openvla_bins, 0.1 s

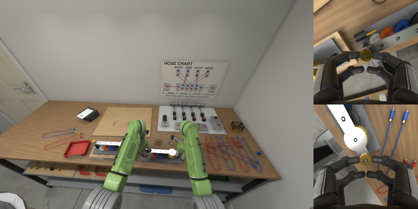R 161 319 709, 0 78 63, 51 -54 67, 21, tips 18 -18 131, 18 19 131, -18 9 127, -18 -9 127. L -99 312 717, 0 78 63, 86 32 -40, 21, tips 18 18 131, 18 -18 131, -18 -11 128, -18 10 128. Base. Camera 779, 0 -77 -63

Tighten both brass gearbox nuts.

130 126 131 128 94 100 46 128 127 127 128 129 128 128 130 128 128 126 128 131 129 127 128 95 101 48 128 128 128 128 127 128 128 128 128 128 129 128 128 128 128
